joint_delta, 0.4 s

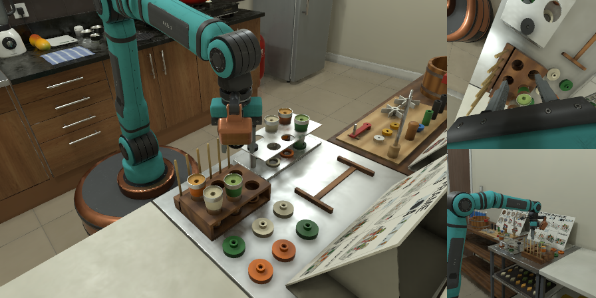R joints 19 6 94 0 80 43, 680 -213 148, 0 1 -100, 89 46 0, 55. Camera 997 -751 570, -46 69 -56, 85 52 -5

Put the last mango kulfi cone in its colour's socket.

R593498505495496408500
